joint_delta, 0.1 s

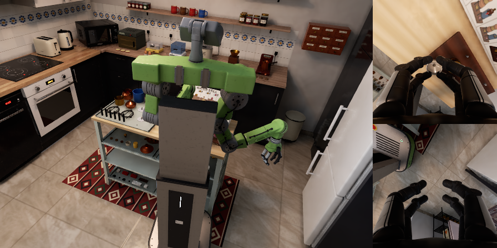R joints 70 -23 40 97 112 150 110, 152 -496 112, -9 -4 -100, 43 -90 0, 31, tips 18 -24 147, 18 23 146, -18 24 147, -18 -24 146. L joints -16 -9 52 66 124 141 -92, 471 91 125, 1 2 -100, 60 -80 -1, 5, tips 19 9 146, 18 -12 146, -18 -14 146, -18 11 145. Torso joints 825. Base. Camera -989 -100 1109, 81 10 -58, 17 -98 6

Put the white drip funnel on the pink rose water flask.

R500500500500500500499499t500500500i500499500m500500500r500500500 L417536484480513494516495t499493497i500511496m500510496r500490496 B500500500
